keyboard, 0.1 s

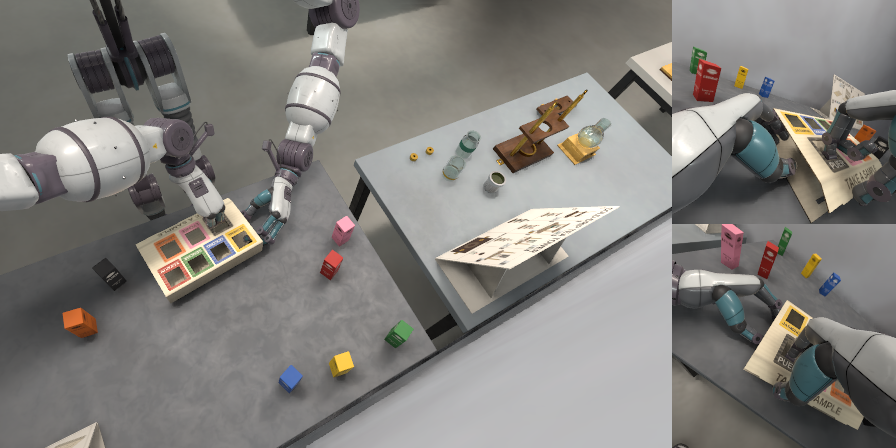R -183 1004 538, -7 99 11, 60 13 -79, 15, tips 22 32 153, 23 81 154, 9 54 93. L -84 1027 509, -71 48 -51, -46 23 86, 38, tips 24 -31 153, 30 -88 155, 7 -90 154. Base. Camera 1049, 13 88 46, 99 -15 0

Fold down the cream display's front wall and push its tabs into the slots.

R> d1 f1 s1 k2 l2 x15 thumb 1 5 -2 index 1 -4 -1 L> z2
